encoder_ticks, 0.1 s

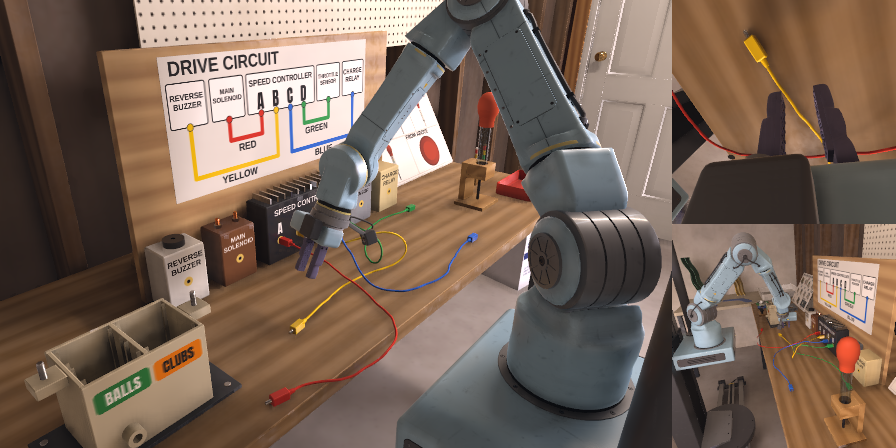R joints 40 44 45 126 -22 19 -72, 483 42 87, 9 41 -91, 98 -21 0, 24. Torso joints 531. Camera -63 600 523, 60 -69 -41, -75 -66 0
2498,2552,2561,3478,1801,2268,1233,24,531

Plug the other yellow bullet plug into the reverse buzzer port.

2483,2585,2574,3485,1741,2303,1158,24,531
